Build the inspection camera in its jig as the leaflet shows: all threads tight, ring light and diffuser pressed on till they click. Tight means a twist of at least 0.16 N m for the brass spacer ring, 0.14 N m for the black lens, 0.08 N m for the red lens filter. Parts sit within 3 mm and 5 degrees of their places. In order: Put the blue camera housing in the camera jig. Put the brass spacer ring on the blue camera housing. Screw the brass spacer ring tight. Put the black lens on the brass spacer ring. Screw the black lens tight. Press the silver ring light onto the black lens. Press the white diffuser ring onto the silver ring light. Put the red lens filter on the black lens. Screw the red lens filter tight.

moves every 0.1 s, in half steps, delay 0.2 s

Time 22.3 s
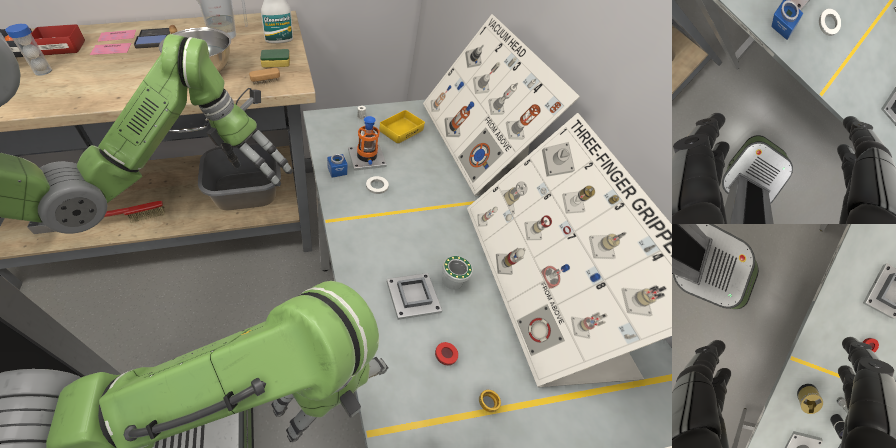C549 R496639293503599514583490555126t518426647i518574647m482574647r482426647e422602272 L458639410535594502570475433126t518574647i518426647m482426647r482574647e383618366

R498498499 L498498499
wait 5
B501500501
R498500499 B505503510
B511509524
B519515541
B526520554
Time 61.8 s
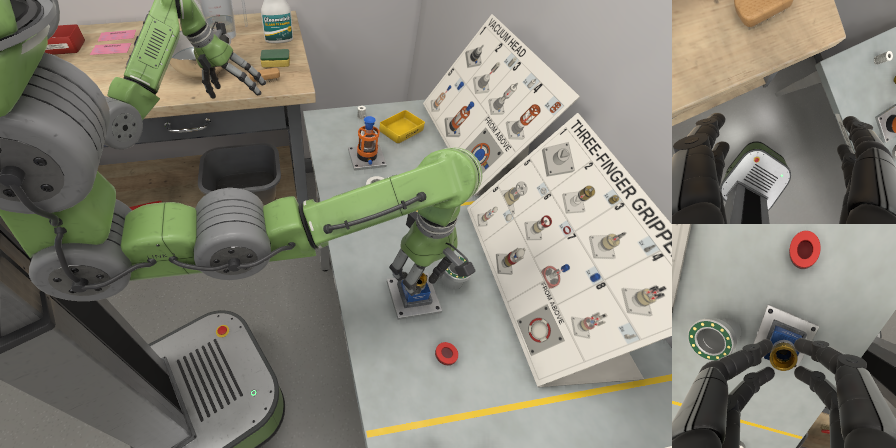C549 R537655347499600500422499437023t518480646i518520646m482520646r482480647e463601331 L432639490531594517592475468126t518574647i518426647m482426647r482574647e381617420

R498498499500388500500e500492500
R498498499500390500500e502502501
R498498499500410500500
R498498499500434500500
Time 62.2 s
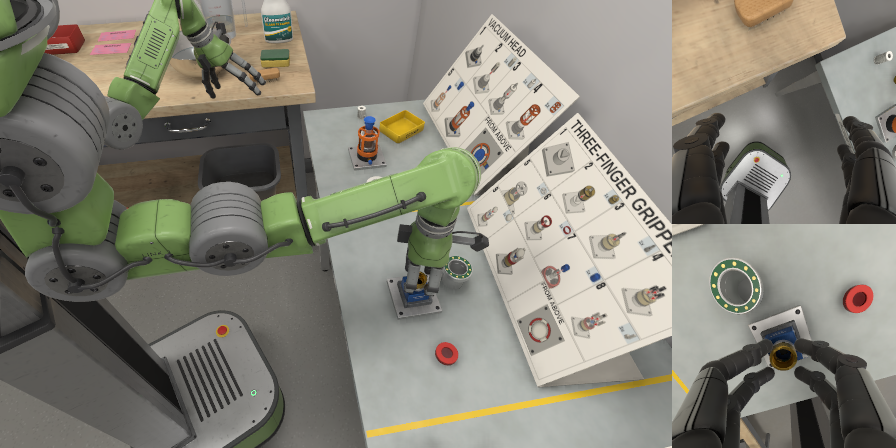C549 R537654347500600500502500400023t518480646i518520646m482520646r482480647e462599331 L432639490531594517592475468126t518574647i518426647m482426647r482574647e381618420

R498498499500464500500
hold
hold
R498500499t500503500i500498500m500498500r500503500
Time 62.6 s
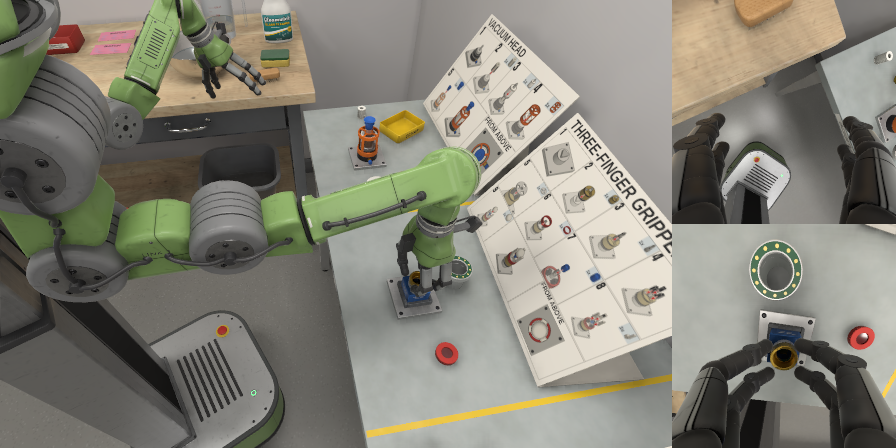C549 R537654347500600500532500405023t518480646i518520646m482520646r482480647e462598331 L432639490531594517592475468126t518574647i518426647m482426647r482574647e381618420

R498500499500502500500t500505500i500496500m500495500r500505500
R498500499500504500500
Rt500505500i500496500m500495500r500505500
R499500497500506500500i500496500m500496500
R499500497500510500500t500503499i500496499m500496499r500504499
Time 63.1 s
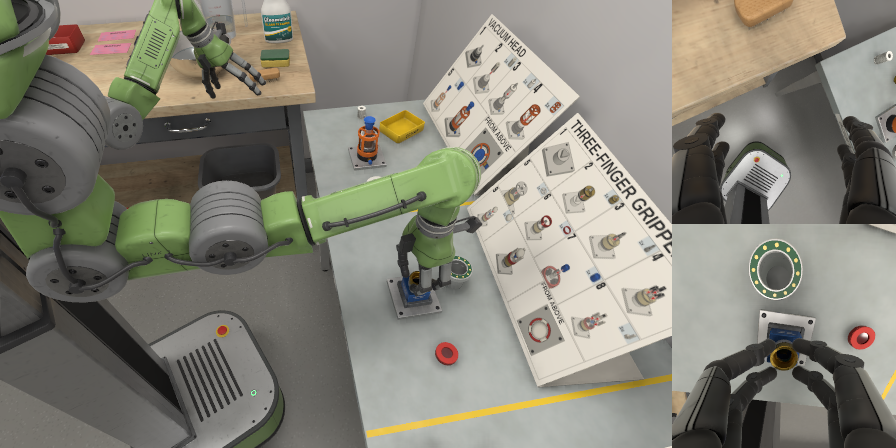C549 R537655347500600500531500405016t518484646i518517646m482516647r482484647e462598331 L432639490531594517592475468126t518574647i518426647m482426647r482574647e381618420

R499500497501528498500t500506497i500492496m500492496r500509496
R498500499501550498500t500507496i500490495m500490495r500511495
R498500499500576500500t500507497i500492497m500491496r500509496
R498500499500598500500m500493498r500506498
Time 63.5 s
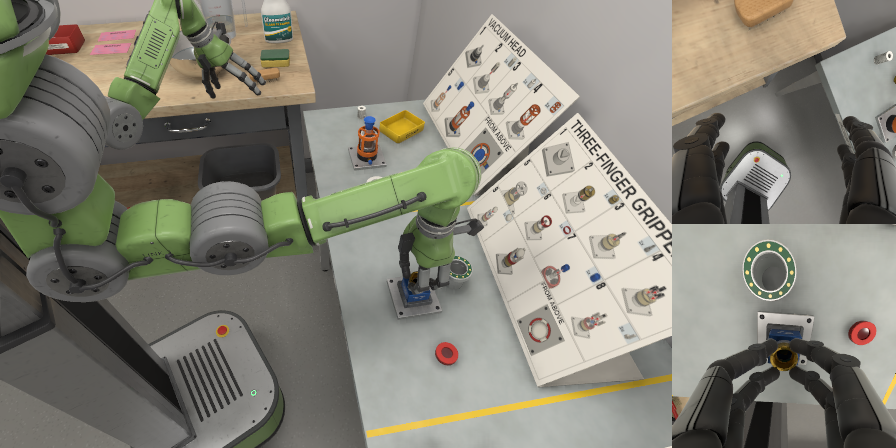C549 R537655347500600500517500401010t518487646i518513645m482512646r482488646e462600331 L432639490531594517592475468126t518574647i518426647m482426647r482574647e381618420

R499500497500610500500i500492497r500506497
R499500497500614500500t500507497i500490496m500491497r500509496
R498500499500612500500t500508497i500489496m500490496r500511495
R498500499500612500500i500489495m500489495r500512494
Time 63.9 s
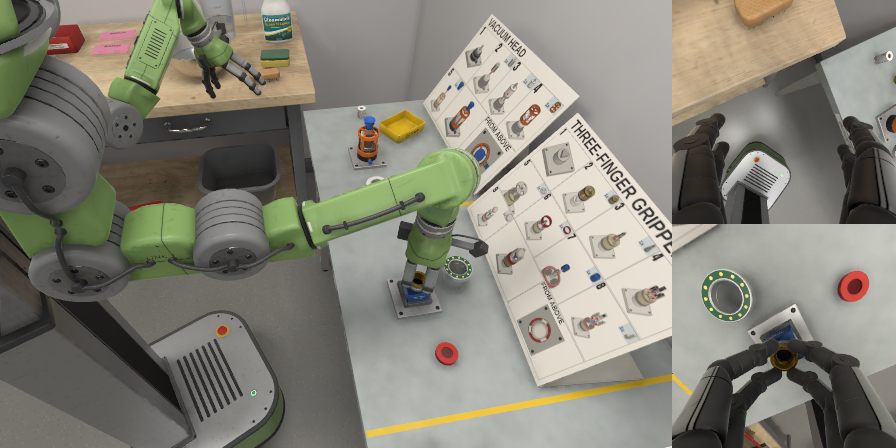C549 R537655347500600500448500415007t519488645i518511645m482510645r482490645e463603331 L432639490531594517592475468126t518574647i518426647m482426647r482574647e381618420

R498500499500614500500r500512495
R499500497500612500500
R499500497500612500500
R499500497500612500500
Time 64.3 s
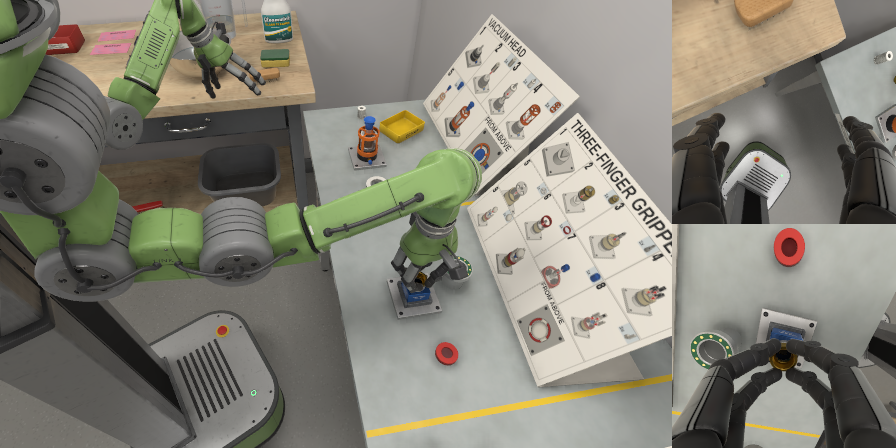C549 R537655347500600500405500470005t519490645i518510645m482509644r482490645e463606331 L432639490531594517592475468126t518574647i518426647m482426647r482574647e381618420

R499500497500612500500
R497500497500614500500
R497500497500612500500
R498500499500612500500
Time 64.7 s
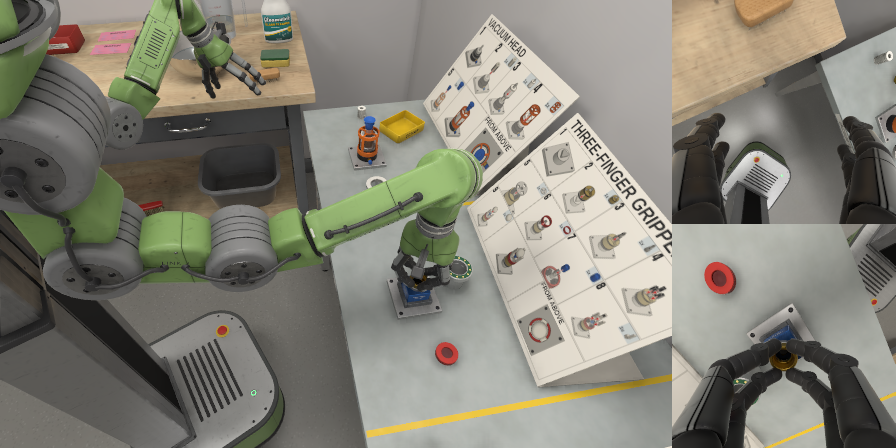C549 R537655347500600500413500549004t519490645i518511645m482509644r482490645e464611331 L432639490531594517592475468126t518574647i518426647m482426647r482574647e381618420

R498502499500612500500
R497500497500612500500
R497500497502612501500e504508501
R499502497502612501500
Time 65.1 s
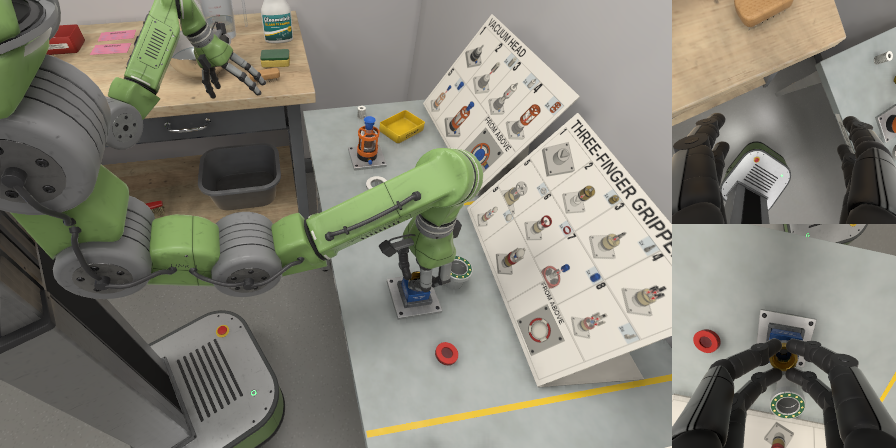C549 R537655347500600500476500597004t519490645i518510645m482509644r482490645e465615331 L432639490531594517592475468126t518574647i518426647m482426647r482574647e381618420

R496502499500612500500e502502501
R496502499500614500500e500494500 Le500500500
R496502499500612500500
R496502499500608500500
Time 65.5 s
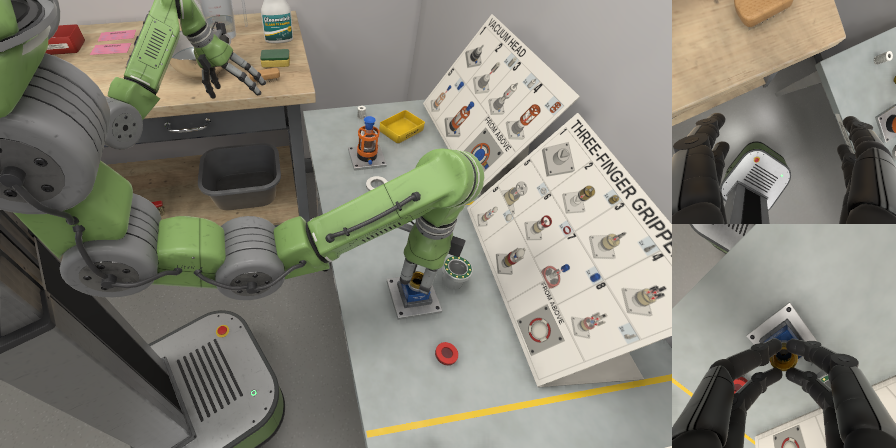C549 R537655347500600500554500584004t519491645i518511645m482509644r482490645e465616331 L432639490531594517592475468126t518574647i518426647m482426647r482574647e381617420

R498502499500590500500
R498502499500566500500
R496500499500536500500
hold
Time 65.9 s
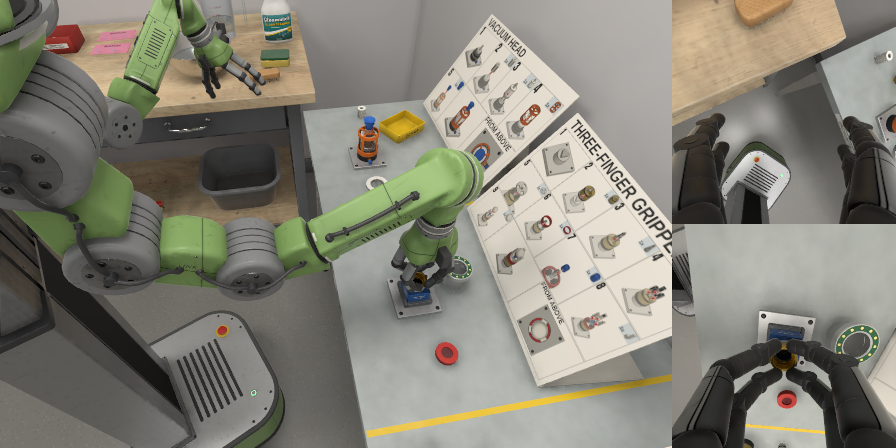C549 R537655347500600500597500524004t519491645i518511644m482509644r482490645e466617331 L432639490531594517592475468126t518574647i518426647m482426647r482574647e381617420

hold
Rr500511495
R498500499500496500500t499502499i500494498m500495498r500506497
R498500499500494500500t499495501i500502501m500503501r500497500
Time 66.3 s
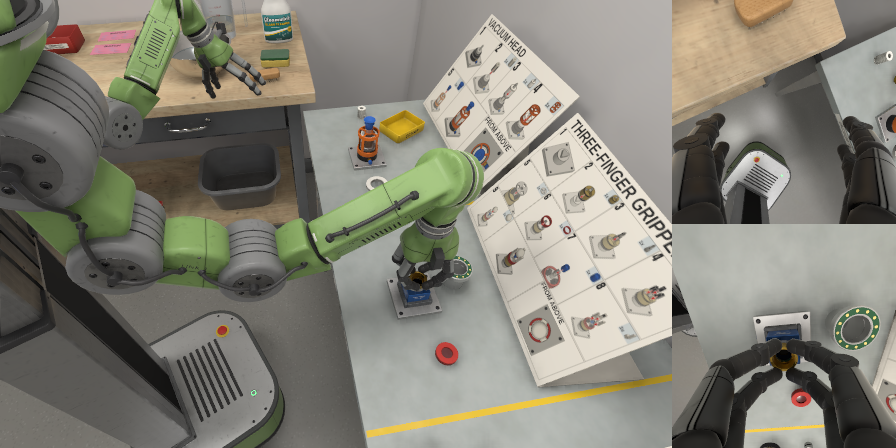C549 R537655347500600500600500508004t519491645i518511644m482509644r482490645e466618332 L432639490531594517592475468126t518574647i518426647m482426647r482574647e381617420

R498500499500490500500t499490502i500508502m500509502r500491502e498490499 Le502502501
R496500499500474500500t499490502i500509502m500511502r500490502
R498498499500452500500t499491502i500509502m500511502r500490502
R498498499500422500500t500496501i500505501m500508502r500496501
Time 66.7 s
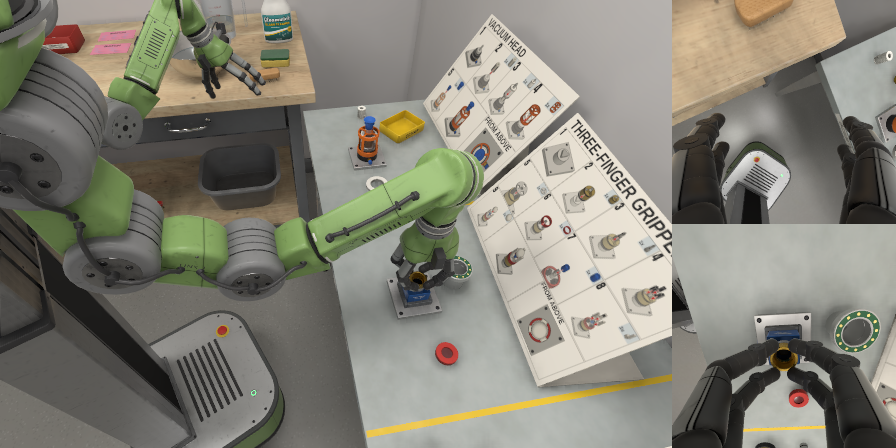C549 R537655347500600500599500514014t519485646i518514646m482513645r482486646e466617331 L432639490531594517592475468126t518574647i518426647m482426647r482574647e381618420

R500498500500400500500t500499500i500501500m500502500r500499500
R498498499500390500500t500501500m500499500
R498498499500388500500
R498498499500386500500i500499500
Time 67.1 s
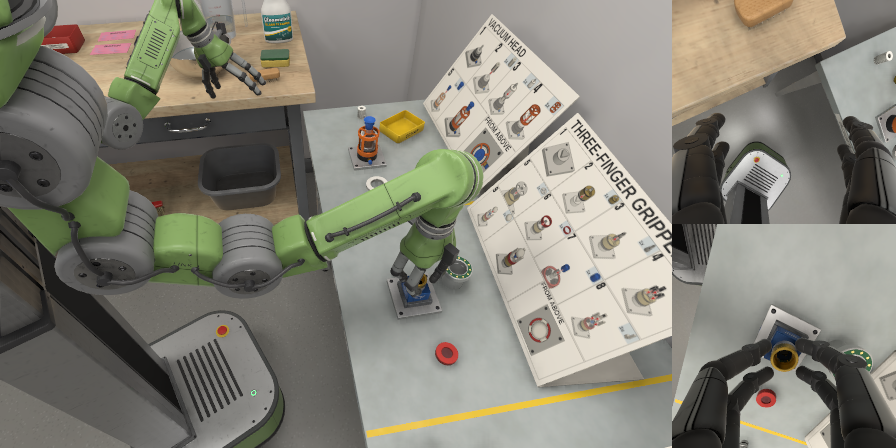C549 R537655347500600500574500567025t518479647i518521647m482521647r482480647e465615331 L432639490531594517592475468126t518574647i518426647m482426647r482574647e381618420

R498498499500388500500r500501500
R498498499500388500500
R498498499500388500500
R499498497500388500500
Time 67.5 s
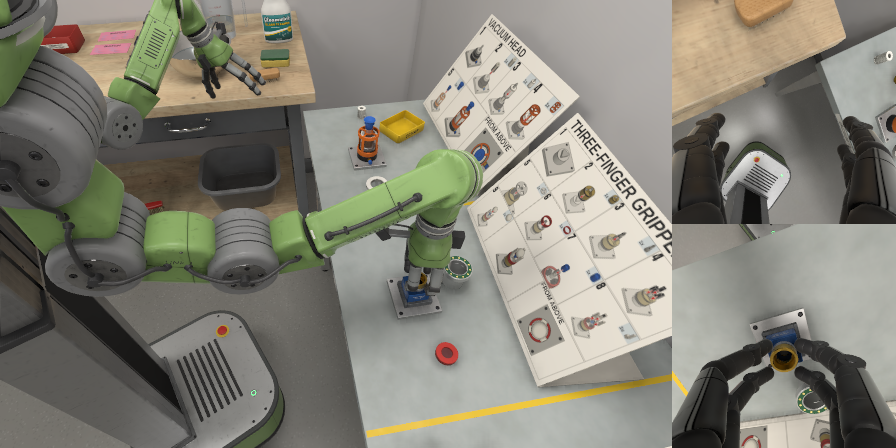C549 R537655347500600500501500600023t518480647i518520647m482520647r482480647e464612331 L432639490531594517592475468126t518574647i518426647m482426647r482574647e381618420

R499498497500386500500
R498498499500388500500
R498500499500388500500
R498498499501388498500
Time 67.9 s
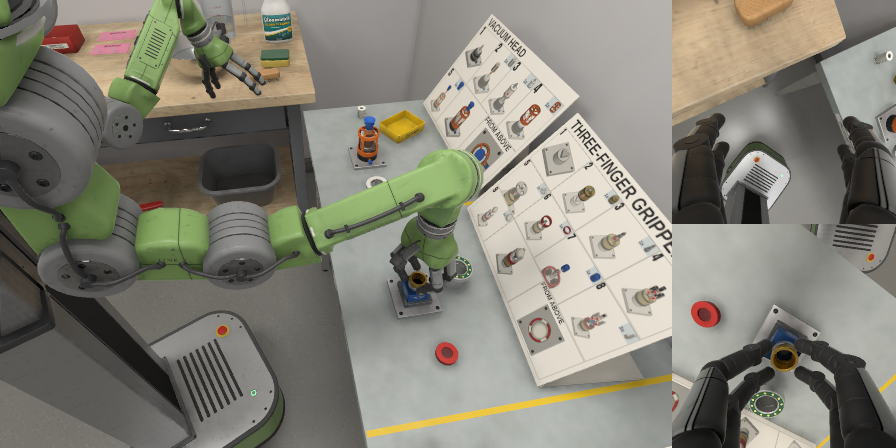C549 R537655347500600500427500569023t518480647i518519647m482520647r482481647e464608331 L432639490531594517592475468126t518574647i518426647m482426647r482574647e381618420

R498498499501388498500
R498500499500388500500
R498500499500386500500
R498498499500388500500
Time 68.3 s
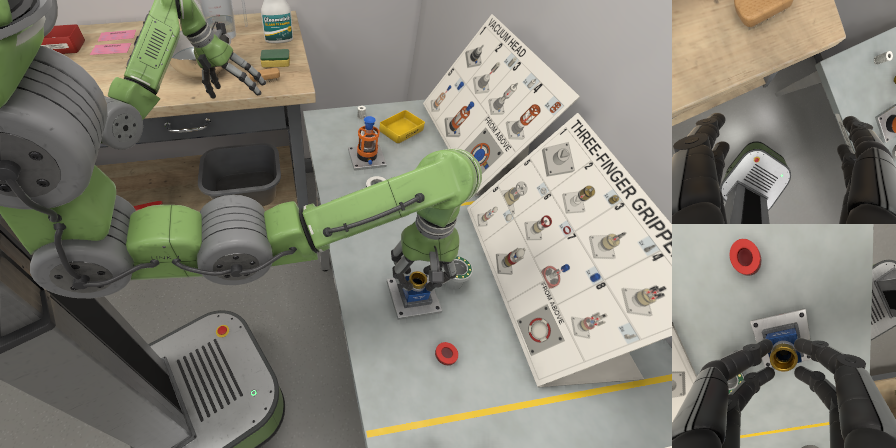C549 R537655347500600500401500484023t518480647i518519647m482520647r482481647e463604331 L432639490531594517592475468126t518574647i518426647m482426647r482574647e381618420

R498498499500388500500
R498498499501388498500
R498498499501388498500
R498498499500388500500
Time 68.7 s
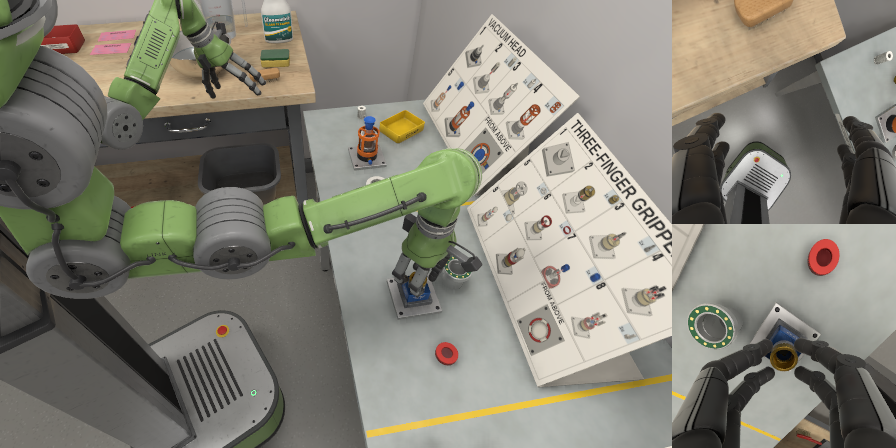C549 R537655347500600500436500423023t518480647i518519647m482520647r482481647e463601331 L432639490531594517592475468126t518574647i518426647m482426647r482574647e381618420

R499498497500390500500
R498500499500410500500e500500500
R498500499500434500500
R496500499500464500500
